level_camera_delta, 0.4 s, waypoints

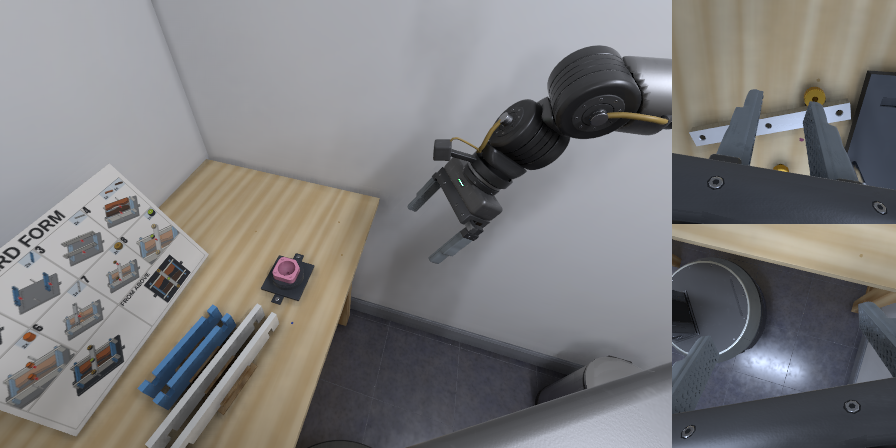R 159 425 360, -50 87 -7, -14 0 99, 110. L -518 537 -7, 0 100 0, 89 0 -46, 33. Base. Head -14 49. Camera 680, 0 75 66, 100 0 0

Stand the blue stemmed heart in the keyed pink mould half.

R500500500500500500500 L457500431499495501500 B500500500 E500500
